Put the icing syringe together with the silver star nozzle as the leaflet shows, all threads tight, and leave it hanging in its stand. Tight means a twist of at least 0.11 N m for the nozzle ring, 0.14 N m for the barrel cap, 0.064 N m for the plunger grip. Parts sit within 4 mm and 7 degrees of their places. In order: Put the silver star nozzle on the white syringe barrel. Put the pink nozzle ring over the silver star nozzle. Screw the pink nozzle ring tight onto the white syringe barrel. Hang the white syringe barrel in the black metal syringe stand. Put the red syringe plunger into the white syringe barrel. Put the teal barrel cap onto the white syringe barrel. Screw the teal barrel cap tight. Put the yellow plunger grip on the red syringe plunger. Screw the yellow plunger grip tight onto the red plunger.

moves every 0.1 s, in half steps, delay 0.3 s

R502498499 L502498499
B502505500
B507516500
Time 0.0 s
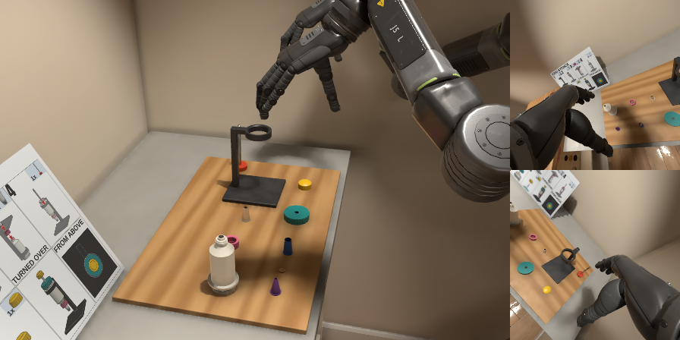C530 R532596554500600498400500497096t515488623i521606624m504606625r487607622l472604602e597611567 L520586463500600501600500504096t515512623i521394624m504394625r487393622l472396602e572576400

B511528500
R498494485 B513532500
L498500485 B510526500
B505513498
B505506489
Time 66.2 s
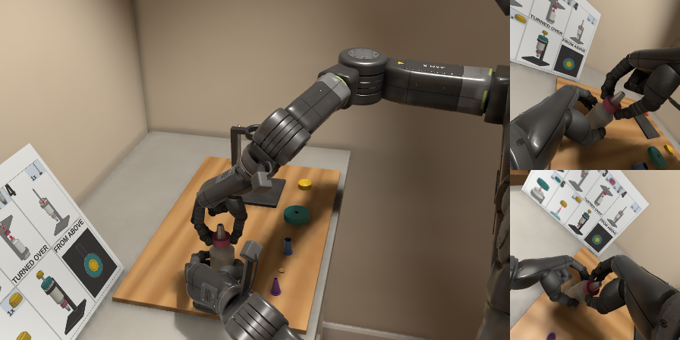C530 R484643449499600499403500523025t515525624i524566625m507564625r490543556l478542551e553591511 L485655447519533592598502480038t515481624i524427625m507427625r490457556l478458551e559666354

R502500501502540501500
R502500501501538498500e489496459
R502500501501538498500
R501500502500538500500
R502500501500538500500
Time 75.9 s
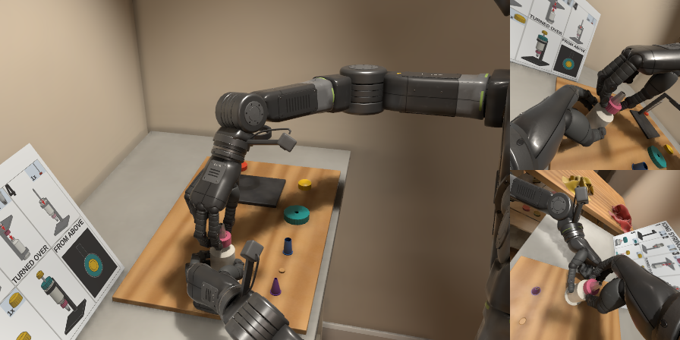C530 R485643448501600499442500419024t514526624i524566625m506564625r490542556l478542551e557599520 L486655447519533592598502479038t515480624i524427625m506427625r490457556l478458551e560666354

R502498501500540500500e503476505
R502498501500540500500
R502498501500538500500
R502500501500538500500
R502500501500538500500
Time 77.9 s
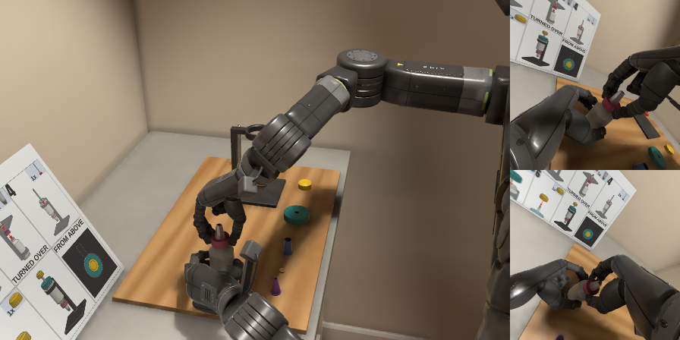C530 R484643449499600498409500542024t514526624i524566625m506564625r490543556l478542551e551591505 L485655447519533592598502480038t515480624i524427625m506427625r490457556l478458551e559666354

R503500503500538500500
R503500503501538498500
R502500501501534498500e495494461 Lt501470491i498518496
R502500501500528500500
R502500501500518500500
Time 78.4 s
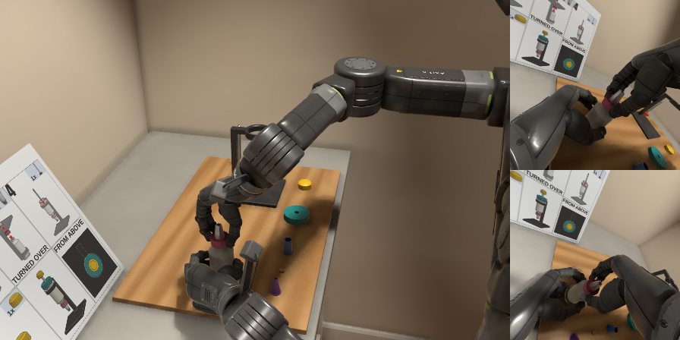C530 R485643449498600499429499571024t514526624i524566625m506564625r490543556l478542551e549592496 L485655447519533592598502480038t516480624i524427625m506427626r490457556l478458551e559666354

Ri498488496
hold
hold
Rt502510498i499494499m500497499
Rt500501500i500500501m500500501
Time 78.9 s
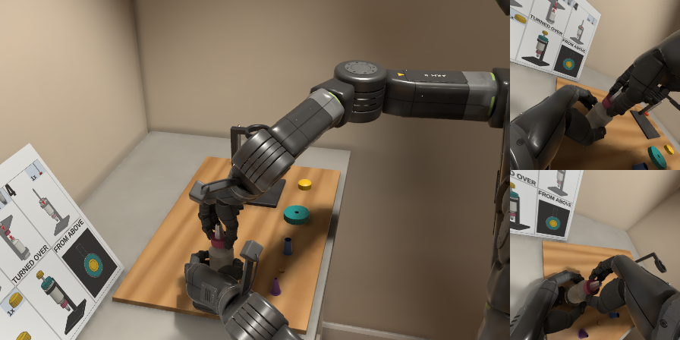C530 R485643449499600500443499582024t514526624i524566625m506564625r490543556l478542551e548591491 L485655447519533592598502480038t515480624i524426626m506427626r490457556l478458551e559666354

Rt500499500i500501500m500501500
Rt500499500i500502500m500502500
Rt501499499i500503499m500503499
Rt501498500i500503500m500503500
Rt501493500i500508500m500511500r500500503l500499503
Rt501493500m501509500r500499504
Rt501496500r500498507l501498506
Rt501500500l500499503
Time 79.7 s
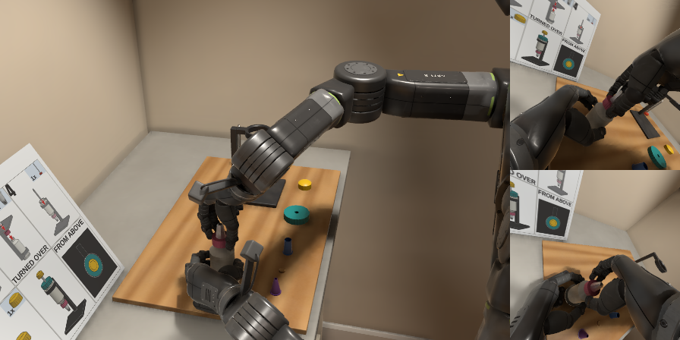C530 R485643449499600500442500582032t514522624i524570625m505568625r490543556l478542551e548591491 L486655447519533592598502479038t515480624i524427626m506427626r490457556l478458551e560666354

Rr500501503l500500503
Rr500500502l500500502
Rr500500502
hold
Rr500500501l501500501
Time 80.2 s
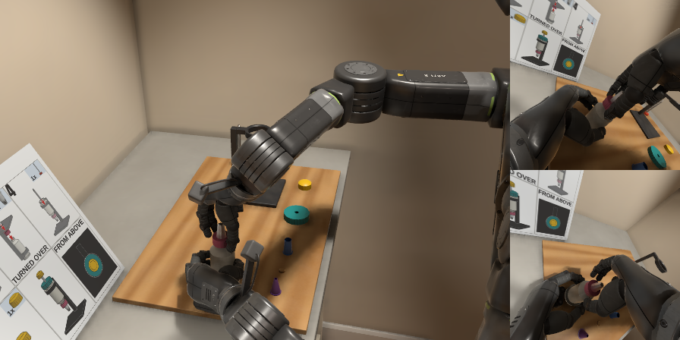C530 R485643449499600500442500582044t515517624i524576625m506576625r490541564l478540558e548591491 L486655447519533592598502480038t515480624i524427626m506427626r490457556l478458551e560666354

R501498502500496500500r500499501
R501498502500490500500
R503498503500480500500l500499501
R504496501500470500500
R502496501500464500500
R502496501500462500500
R502498501499460502500
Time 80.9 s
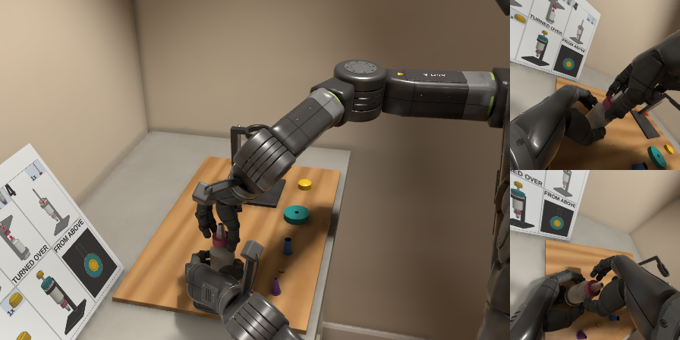C530 R485644449499600500434500575044t515517624i524576625m506576625r490540566l479539559e549591495 L486655447519533592598502480038t515480624i524427626m506427626r490457556l478458551e560666354

R502498501498462501500e508494536
R502498501498462499500
R502496501500462500500
R504498501500462500500
R502498501498462499500
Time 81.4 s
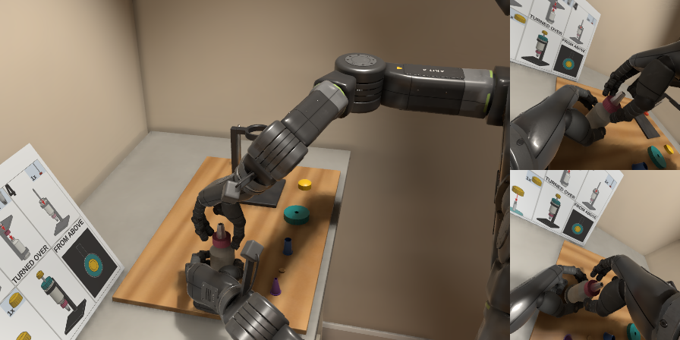C530 R484643449499600499413500549044t515517624i524576625m506576625r490540566l478539560e551590505 L486655447519533592598502480038t515480624i524427626m506427626r490457556l478458551e560666354

R502498501498462499500
R502498501500462500500
R502498501499462502500e510500528
R502498501498462501500
R502498501498462499500
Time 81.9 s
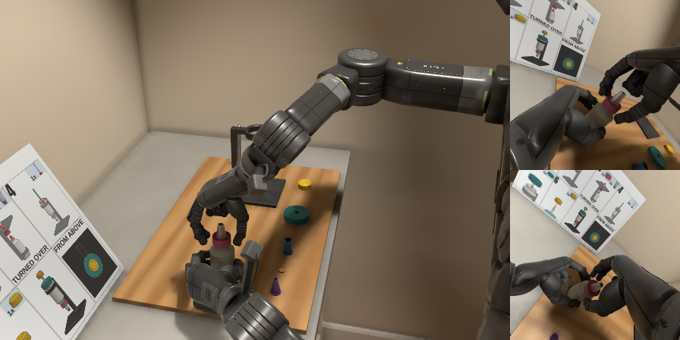C530 R484643449500600499401500516044t515517624i524576625m506576625r490540566l478539560e553591513 L486655447519533592598502480038t515480624i524427626m506427626r490457556l478458551e560666354

R501498502500462500500
R501498502500462500500
R502498501498462499500
R502498501498462499500
R502498501500462500500
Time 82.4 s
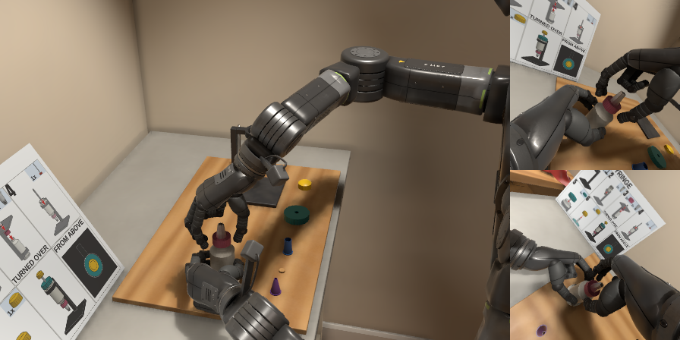C530 R484644448500600499402500481044t515517624i524576625m506576625r490540566l478539560e556593518 L486655447519533592598502480038t515480624i524427626m506427626r490457556l478458551e560666354

R501496502499462502500
R502496501498462499500e503506505
R501498502498462499500
R502496501500462500500
R502498501500462500500
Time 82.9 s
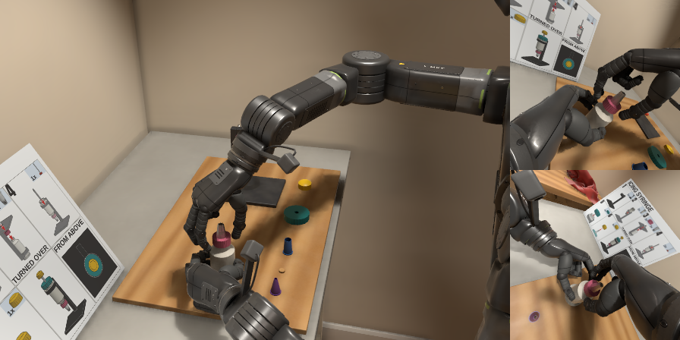C530 R484643448501600499414500449044t515517624i524576625m506576625r490540566l478539560e557595521 L486655447519533592598502480038t515480624i524427626m506427626r490457556l478458551e560667354

R502498501500462500500
R502498501499462502500
R504498501500462500500
R504500501500460500500
R502498501498460499500
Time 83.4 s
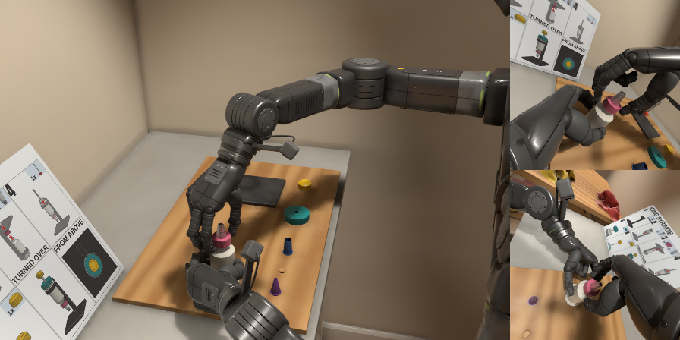C530 R484643448502600499436500423044t515517624i524576625m506576625r490540566l478539560e556599519 L486655447519533592598502480038t515480624i524427626m506427626r490457556l478458551e560667354

R502498501498462499500
R501498502500462500500
R502496501500466500500
R502498501500474500500
R502498501502482501500
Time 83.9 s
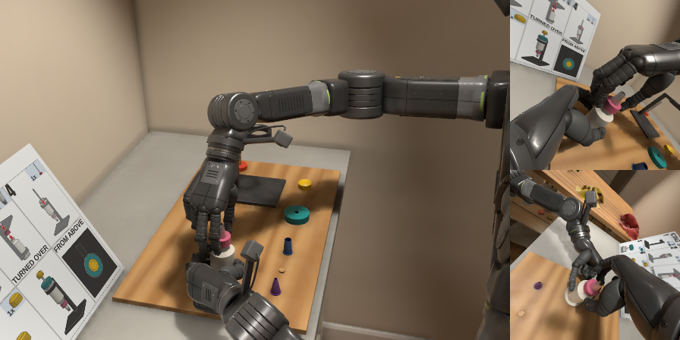C530 R485643448503600499466500406044t515517624i524576625m506576625r490540566l478539560e554602513 L486655447519533592598502480038t515480624i524427626m506427626r490457556l478458551e560667354

hold
hold
hold
Rt500505500i499495500m500496500
hold
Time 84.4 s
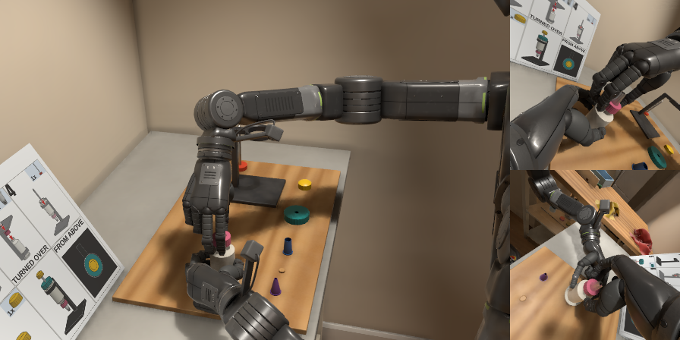C530 R485643448503600500483500401044t515517624i524576625m506576625r490540566l478539560e552602508 L486655447519533592598502480038t515480624i524427626m506427626r490457556l478458551e560667354

Ri500495500m500496500
Rt500504500i500495500m500496500
Ri500495500m500496500
Rt500504500i500495500m500496500
Rt500499500i500495500m500496500
Ri500500499m500496501
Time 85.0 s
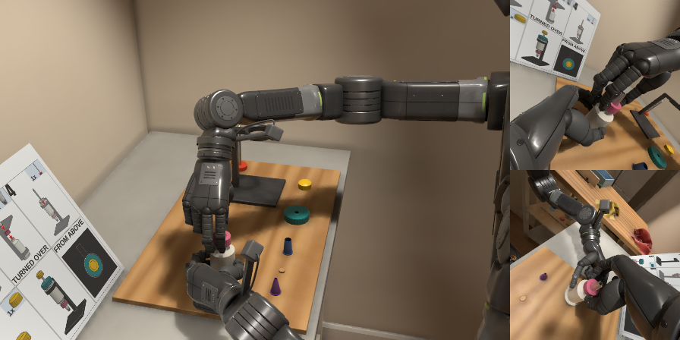C530 R485643448503600500483500402032t515523624i524569625m506571625r490540566l478539560e552602508 L486655447519533592598502480038t515480624i524427626m506427626r490457556l478458551e560667354

Ri500501500m500496501
Rm500495500 Lt501469490m500515495
Rm500494500
Rt500505499i500498499m500497498
Rt500510498i499495498m500496497r500501498l501501498
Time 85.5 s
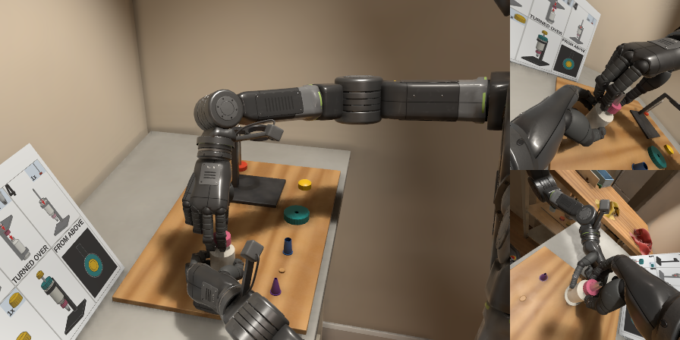C530 R485643448503600500483500402029t515522624i524568625m506565626r490540566l478539560e552602508 L486655447519533592598502480038t515480624i524427626m506427626r490457556l478458551e560667354

Ri499496499r500500497
Rt500510498i499496499m500495498l501500497
Rt501511498i499495499m499494498r500500497l500500498
Rt501513498i499494499m499493498r500500497l500500498
Rr500500497l500500498
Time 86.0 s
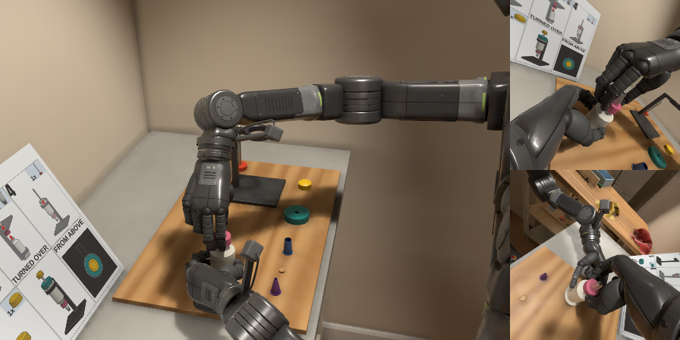C530 R485643448503600500483500402026t515524624i523567625m507564625r490540563l479540557e552602508 L486655447519533592598502480038t515480624i524427626m507427626r490457556l478458551e560667354

Rt501513497i500493498m500492497r500500497l501501498
R502498501499504502500l501501498e502494507
R502498501498512501500m500492497r500501497l500501498
R504498501498522499500
R504498501500530500500i499494499l500500498
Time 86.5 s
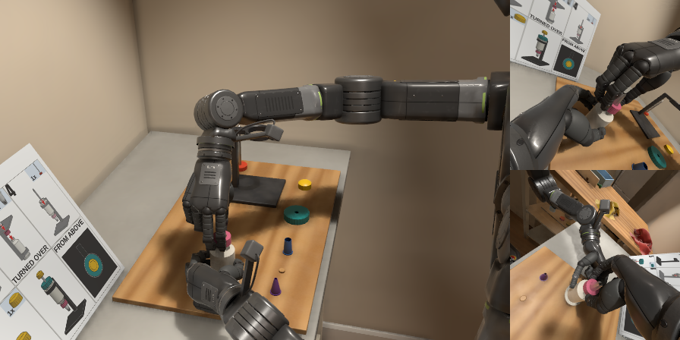C530 R485643448502600500482500402025t515525624i524566625m506563625r490540559l479540554e552602509 L486655447519533592598502480038t515480624i524427626m507427626r490457556l478458551e560666354

R502498501500536500500 Lt503469490
R502498501500538500500r499501499l500501499
R502498501500540500500
R504498501499538502500
R504498501499538502500m500493498r500502499e508480521
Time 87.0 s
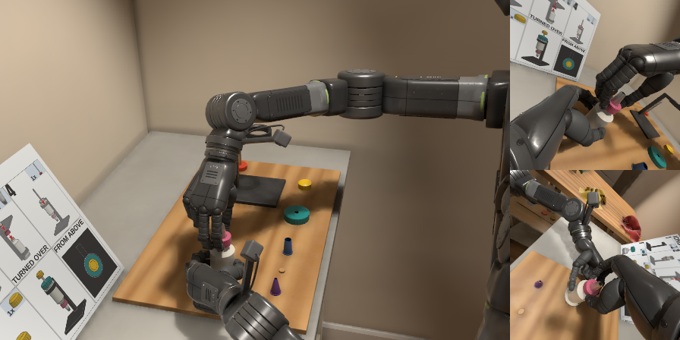C530 R484643448503600499456500410025t515525624i524566625m506563625r490541557l479541552e555601516 L486655447519533592598502480038t514480624i524427626m507427626r490457556l478458551e560666354

R502498501500538500500
R501498502500538500500
R503498503500538500500
R504498501500540500500
R502498501500540500500
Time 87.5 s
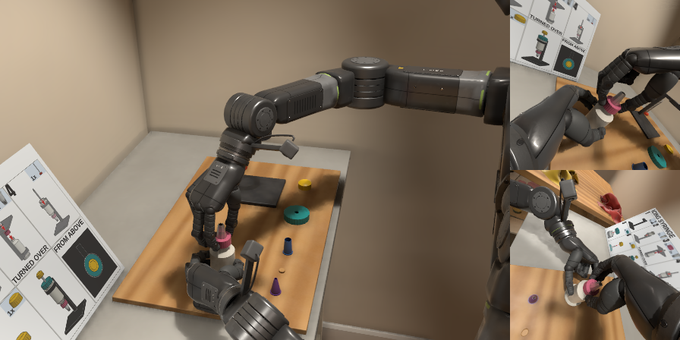C530 R484643448502600498429500430025t514525624i524566625m506563626r490543556l478542551e557597520 L486655447519533592598502479038t515480624i524427626m507427626r490457556l478458551e560666354

R502498501500540500500t503515496i499494498
R502498501502538501500t503514497e496478493
R502498501502538501500
R502498499500538500500t502515496
R502498499500538500500t502517496i499493499m499492497
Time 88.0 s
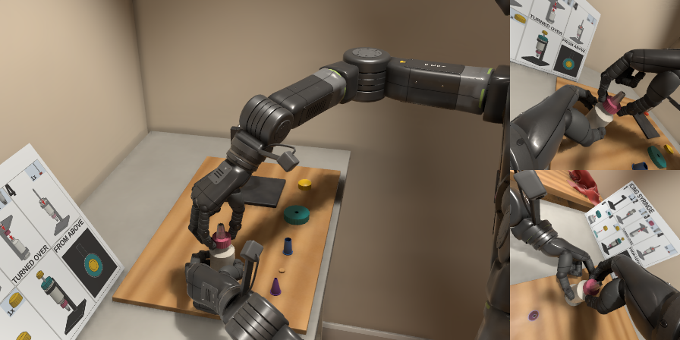C530 R484643449501600498409500459025t515525624i524566625m507563626r490543556l478542551e557592521 L486655447519533592598502479038t515480624i524427626m507427626r490457556l478458551e560666354

R502498501500538500500t503519495i499492498m499491496
R504498501500540500500t503520495i499491498
R504498501500540500500
R502498501500538500500e489490474
R502498501502538501500
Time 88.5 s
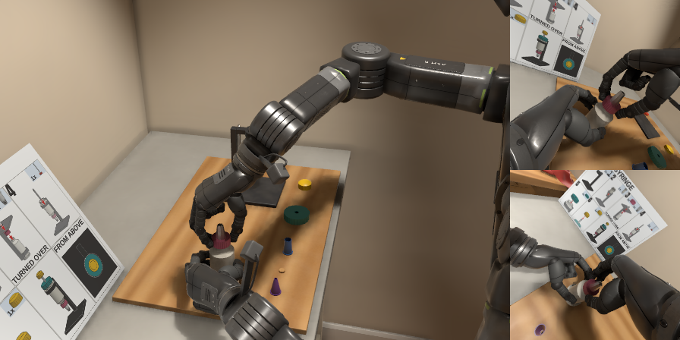C530 R484643449500600498400500492025t515525624i524566625m506563625r490543556l478542551e555590517 L485655447519533592598502480038t515480624i524427626m507427626r490457556l478458551e559667354

R502498501502540501500
R502498499500538500500
R502498501500538500500e489516467
R502498501500538500500
R502500501500538500500 Lt504470491
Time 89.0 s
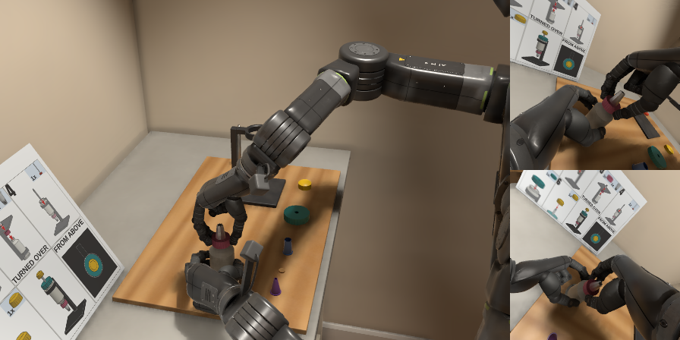C530 R484643449500600499404500527025t515525624i524566625m506563625r490543556l478542551e552588510 L485655447519533592598502480038t515480624i524427626m507427626r490457556l478458551e559667354

R504500501500538500500
R504500501500540500500
R502500501501538498500
R502500501501540498500
R502500501500538500500
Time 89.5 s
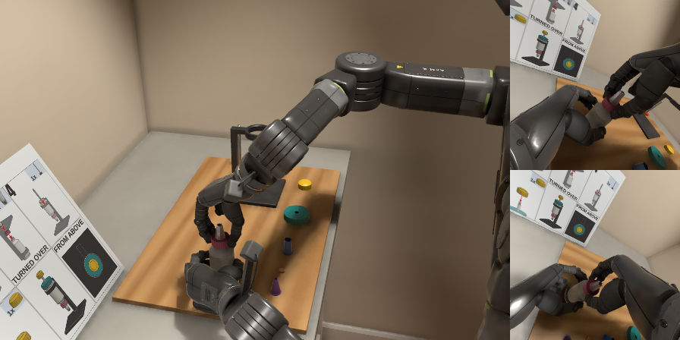C530 R484643449499600499418499557025t515525624i524566625m506563625r490543556l478542551e550591501 L485655447519533592598502480038t516480624i524427626m507427626r490457556l478458551e559666354

R502500499500534500500
R504500501501526498500
R504500501501518498500
hold
hold
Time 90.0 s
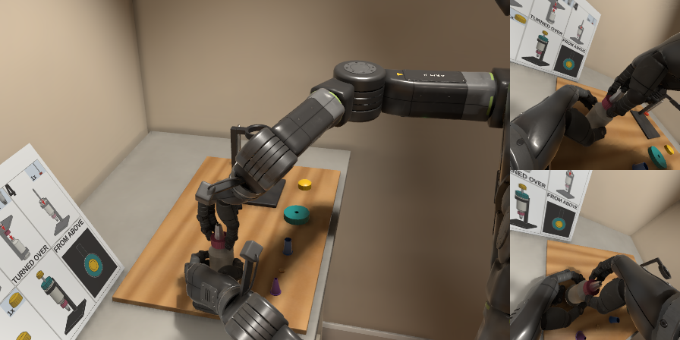C530 R485643449499600500440499580025t515525624i524566625m506563625r490543556l478542551e549592492 L485655447519533592598502480038t516480624i524427626m507427626r490457556l478458551e559666354

Rt503515496i499493498m500494498
Rt501505499i499498499m500498499
Rt500499500i500501500m500501500
Rt500499500i500501500m500501500
Rt500498500i500502500m500502500
Rt500498500i500503500m500502500 Lt502470491
Rt501495500i500506500m500507500r500499501l500499501
Rt501494500i500508500m500513499r500500503l500498504
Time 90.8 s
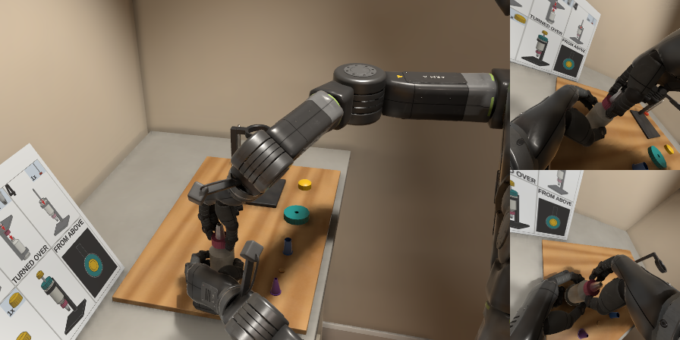C530 R485644449500600500442500582030t514522624i524568625m506565626r490543556l478542551e548592491 L486655447519533592598502479038t516480624i524427626m507427625r490457556l478458551e560666354

Rt501496500i500506500m500510500r500498506l500499503
Rt500499500m500505500r500499503l501498504
Rr500497504l501498503
Rr500498504l501499503
hold
Rl500500502
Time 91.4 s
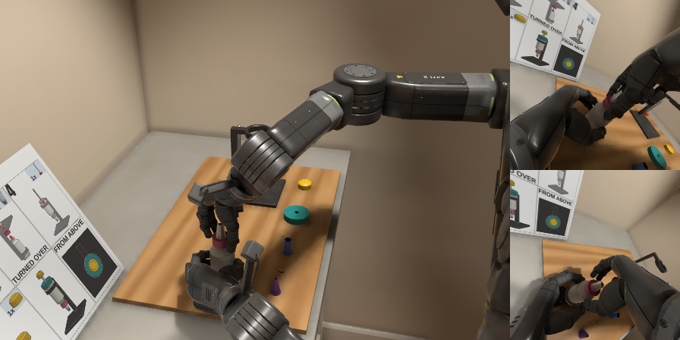C530 R485644449499600500442500582044t515517624i524576625m506577625r490541561l478539556e548592491 L486655447519533592598502479038t516480624i524427626m507427625r490457556l478458551e560666354

Rr500501502
Rl500500501
R502498501499494502500
R502498501499484502500
R502498501500474500500
R501496502500466500500
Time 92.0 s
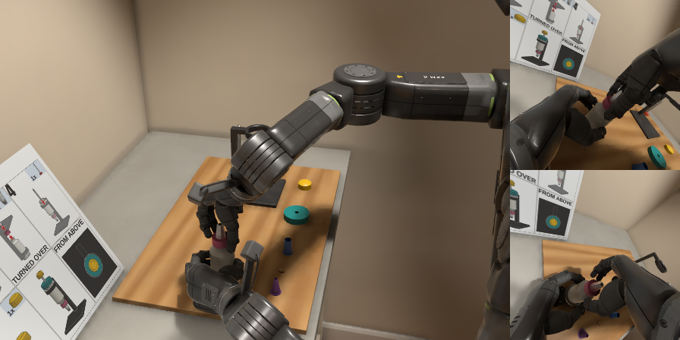C530 R485644449499600500441500581044t515517624i524576625m506577625r490540566l478539559e548592492 L486655447519533592598502480038t516480624i524427626m507427625r490457556l478458551e560666354

R502496501500462500500
R502496501500462500500e507492538
R502498501498462499500
R502498501498462499500
R502498501500462500500
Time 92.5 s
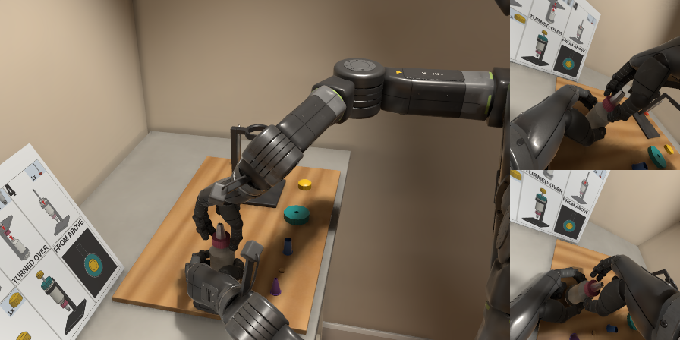C530 R484644449499600500420499560044t515517624i524576625m506577625r490540566l478539559e550592500 L486655447519533592598502480038t516480624i524427626m507427625r490457556l478458551e560667354

R503498503500462500500
R503498503498462499500
R502496501498460501500e511498533
R502496499499460502500
R502496501500462500500
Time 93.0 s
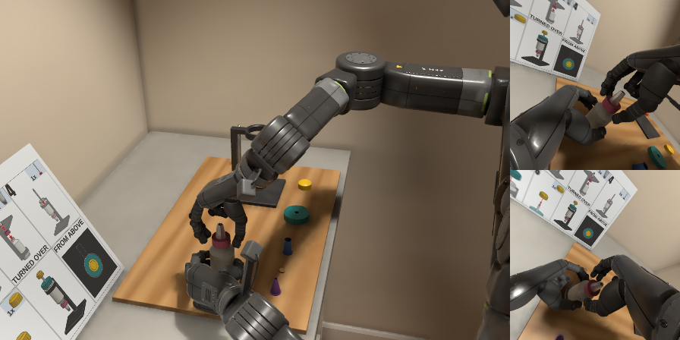C530 R484644449500600499405500530044t515517624i524576625m506577625r490540566l478539559e552592509 L486655447519533592598502480038t516480624i524427626m507427625r490457556l478458551e559667354

R504500501498464499500
R502498501498462499500
R502498501498462499500
R501496502500462500500
R501498502499462502500
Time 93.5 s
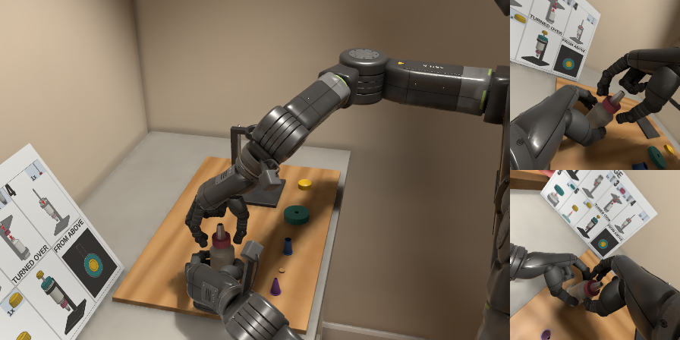C530 R484644448500600499400500495044t515517624i524576625m506577625r490540566l478539559e555593516 L486655447519533592598502480038t516480624i524427626m507427625r490457556l478458551e560666354

R502496501498462501500e506504514
R502498501498462499500
R502498501500462500500 Lt501470491
R502500501500462500500
R502498501500462500500
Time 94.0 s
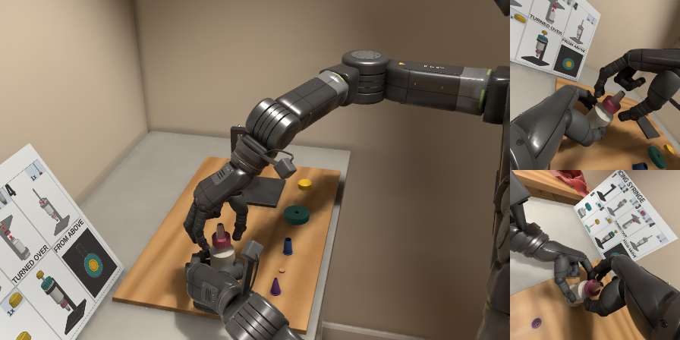C530 R484643448501600499408500462044t515517624i524576625m506577625r490540566l478539559e557594520 L486655447519533592598502480038t516480624i524427626m507427625r490457556l478458551e560667354

R504496501498462499500
R504498501498462499500
R502498501500462500500
R500498500499462502500
R502498501499460502500
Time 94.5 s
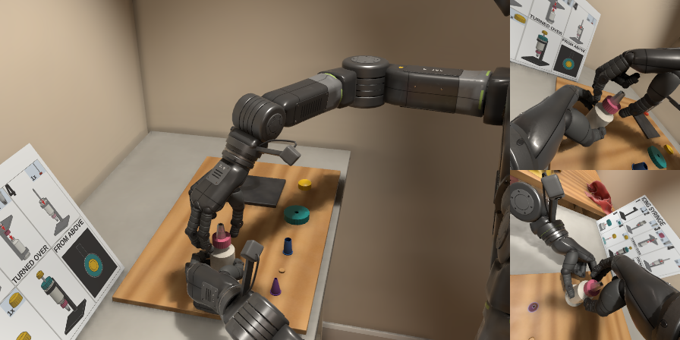C530 R484644448502600498426500433044t515517624i524576625m506577625r490540566l478539559e557598521 L486655447519533592598502480038t515480624i524427626m507427625r490457556l478458551e560667354

R502498501500462500500
R502496501500462500500e490504476
R502498501500462500500
R503498503500462500500
R504498501500462500500
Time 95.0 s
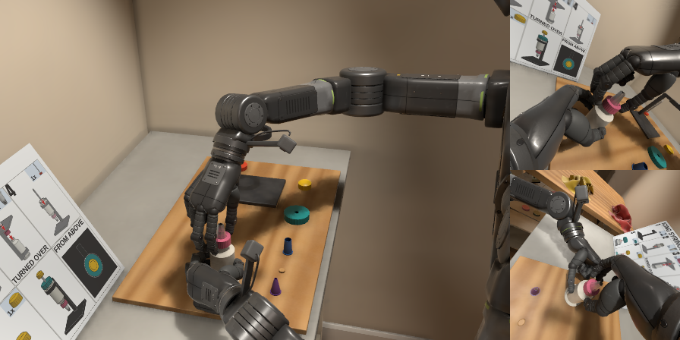C530 R484643448502600499453500412044t515517624i524576625m506577625r490540566l478539559e555602516 L486655447519533592598502480038t515480624i524427626m507427625r490457556l478458551e560666354

R502496501500470500500
R502498499500478500500
R502498499500488500500
R504498501
hold
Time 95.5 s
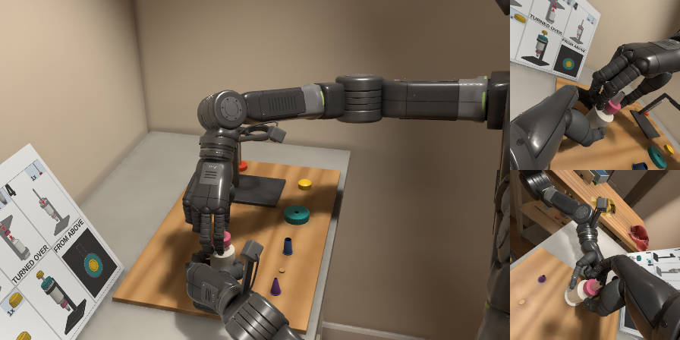C530 R485643448502600499481500402044t515517624i524576625m506577625r490540566l478539559e553602509 L486655447519533592598502480038t515480624i524427626m507427625r490457556l478458551e560666354

hold
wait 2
Rt500505500i500495500m500495500
hold
Rt500505500m500495500
Rt500504500i500495500m501495500
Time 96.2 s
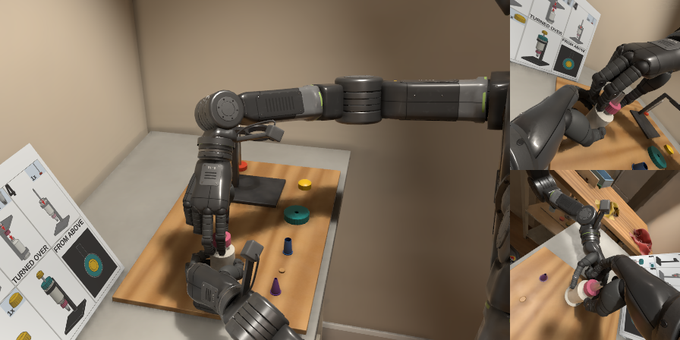C530 R485644448503600499482500402044t515517624i524576625m506577625r490540566l478539559e553602509 L486655447519533592598502480038t515480624i524427626m507427625r490457556l478458551e560666354

Rt500504500m501495500
Rt500499500i500496500m500495500
Rt500499500i500495500m500495500
Rm500495500
Ri499500500m500495500
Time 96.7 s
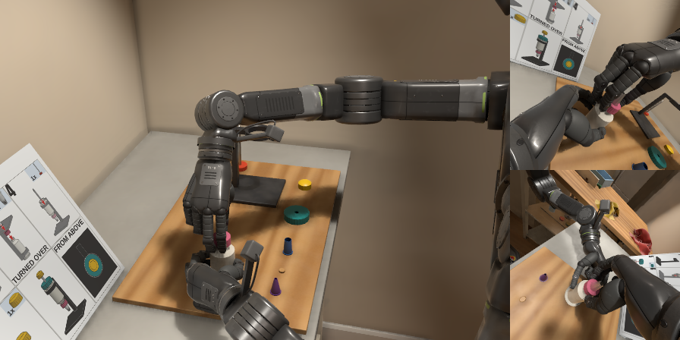C530 R485644448503600499482500402030t515523625i524568625m507568625r490540566l478539559e553602509 L486655447519533592598502480038t515480624i524427626m507427625r490457556l478458551e560666354

Rt500505499i499498499m500498499
Rt501513498i499495499m500496498r500500498l500501499
Rt501517496i499493498m499494497r500500497l501501497
hold
Ri499492498m500493497r500500497l501501497
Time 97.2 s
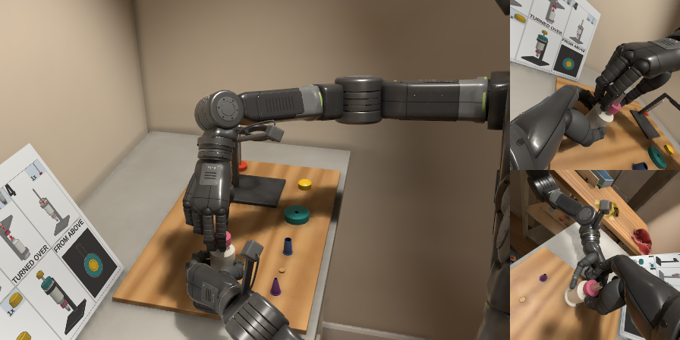C530 R485644448502600499482500402027t515523624i523566625m507564625r490540566l478539559e552602509 L486655447519533592598502480038t515480624i524427626m507427625r490457556l478458551e560666354

Ri499491498r500500497 Lt503470491
Rl500500498
Rr500500497l500500498
R502498501500504500500
R502496501500510500500r500501497l500501498
R504496501500520500500
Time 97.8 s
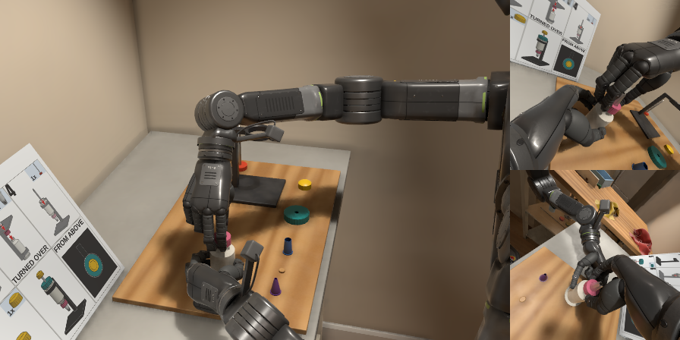C530 R485644448503600499482500402026t515524624i524565625m507564625r490540560l479540554e553602509 L486655447519533592598502480038t515480624i524427626m507427625r490457556l478458551e560666354

R503498503500530500500e511494533
R503498503499538502500i499492498r500501498l500501498
R501498502499538502500
R502498501500538500500
R502496501500538500500t503515497m499493498r499501499
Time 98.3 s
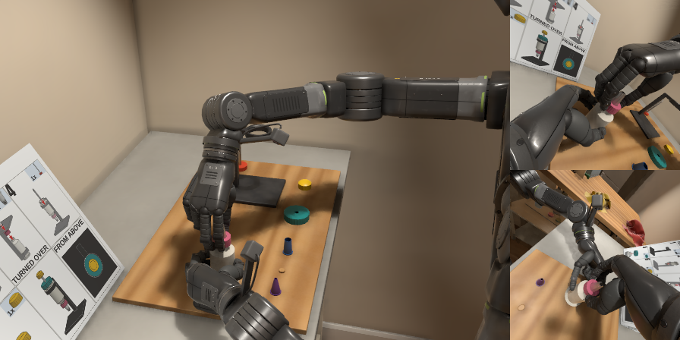C530 R485644448502600499462500407026t514524624i524565625m507564625r490541557l478541552e554601515 L486655447519533592598502479038t515480624i524427626m507427625r490457556l478458551e560667354

R504496501500538500500
R503498503500538500500
R501498502502540501500
R502498501502540501500
R502498501500538500500e503476505
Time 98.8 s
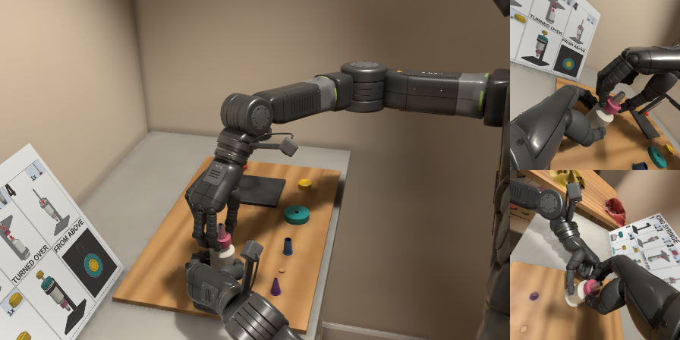C530 R484644448502600498434500425026t515524624i524565626m506564625r490542556l478542551e557599520 L486655447519533592598502479038t515480624i524427626m507427625r490457556l478458551e560667354

R502498501500538500500t502516496i499491497m500493497r500501500
R503496503500538500500t502517496
R504496501500538500500
R504496501500538500500t502518496
R502498501502538501500
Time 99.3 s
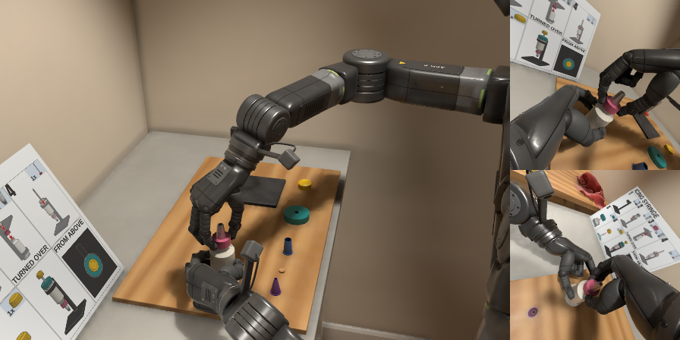C530 R484644448501600499412500453025t515524624i524565625m506563625r490543556l478542551e557594521 L486655447519533592598502479038t515480624i524427626m507427625r490457556l478458551e560667354

R502498499500540500500t502518495i498490497m500492497
R502496501500540500500t502519495
R502498501500538500500e492486479
R502498501502538501500
R504498501502538501500
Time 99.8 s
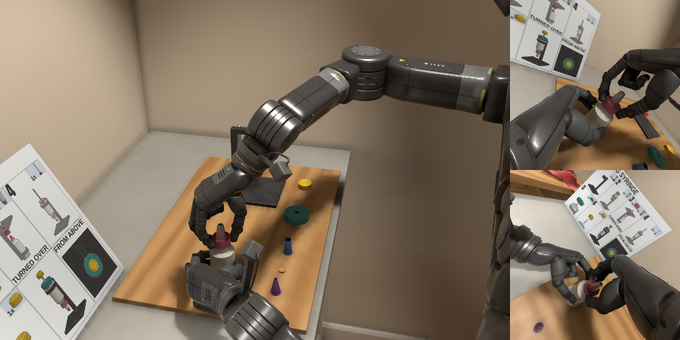C530 R484644449501600498401500486025t515524624i524565625m506563625r490543556l478542551e555591518 L486655447519533592598502480038t515480624i524427626m507427625r490457556l478458551e560667354

R504498501500538500500
R502498501500538500500t503520494i498489497m499491496
R502498501502538501500
R502498501502538501500t504521494e489514467
R502498501500538500500
